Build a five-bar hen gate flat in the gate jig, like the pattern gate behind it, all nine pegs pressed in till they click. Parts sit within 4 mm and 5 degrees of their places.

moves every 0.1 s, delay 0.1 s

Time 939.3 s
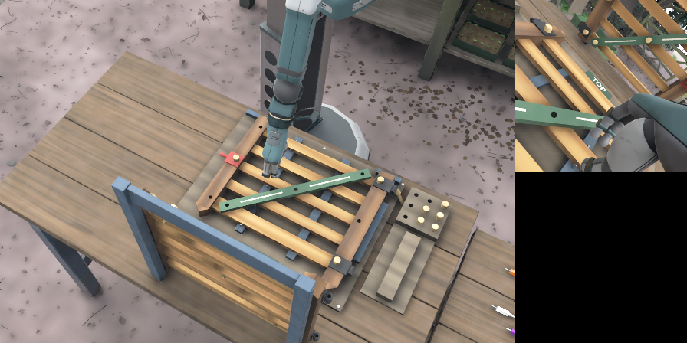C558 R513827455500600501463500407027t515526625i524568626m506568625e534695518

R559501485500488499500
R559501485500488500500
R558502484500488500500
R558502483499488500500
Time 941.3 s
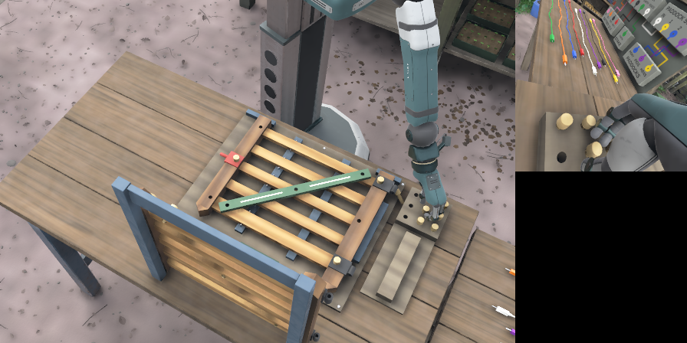C558 R614836429500600500529500404027t515526625i524568626m506568625e586714507

Rt500506500i500494500m500495500
hold
Rt500506500i500494500
Rt500501500i500498500m500499500
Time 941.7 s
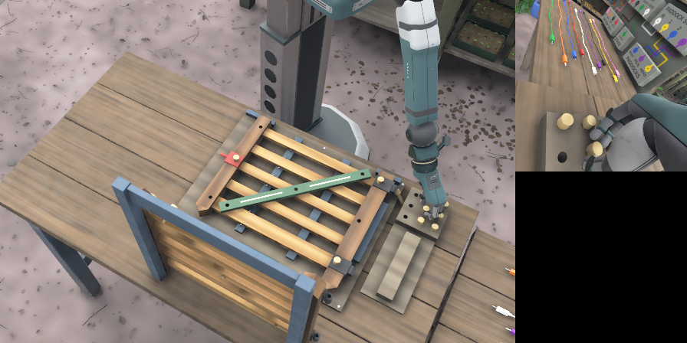C558 R614836429500600500529500404020t515529625i524564626m506564625e586714507

Rt500505498i499496499m500498499
Rt500502500i500499500m500497500
Rt500504499i500497499m500498499
Rt501508498i499495499m500497499
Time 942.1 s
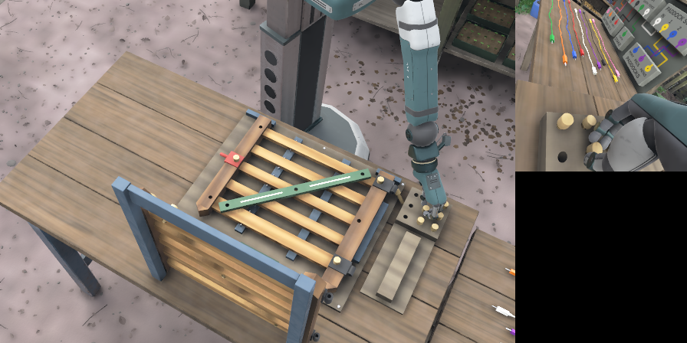C558 R614836429500600500529500404013t515533624i524560625m506562625e586714507

Rt501510497i499495498m500496498
hold
Rt500507498
R499498500
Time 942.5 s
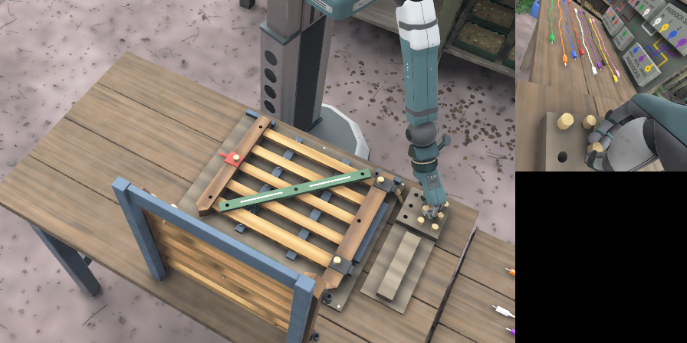C558 R614836429500600500529500404010t516535624i523559625m506561625e586714507

R497488500i500497499
R493477501500501500500
R477473503500504500500
R460475505501507500500
